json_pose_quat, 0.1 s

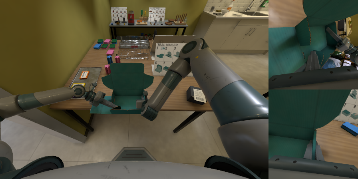R 542 -75 809, 79 1 -61, 1 -100 0, 9. L 449 137 818, -5 -74 -67, -6 -67 74, 0. Base. Head 0 50. Camera 131 2 1400, 64 0 -77, 0 -100 0
{"right": {"position": [0.542, -0.075, 0.809], "rotation": [0.001, -0.899, -0.005, -0.439], "gripper": 0.009}, "left": {"position": [0.449, 0.137, 0.818], "rotation": [0.407, 0.913, -0.038, -0.012], "gripper": 0.000}, "base": [0.000, 0.000, 0.000], "head": [-0.001, 0.873]}

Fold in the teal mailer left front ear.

{"right": {"position": [0.542, -0.075, 0.807], "rotation": [0.000, -0.899, -0.003, -0.438], "gripper": 0.000}, "left": {"position": [0.438, 0.126, 0.816], "rotation": [0.407, 0.912, -0.053, -0.019]}}
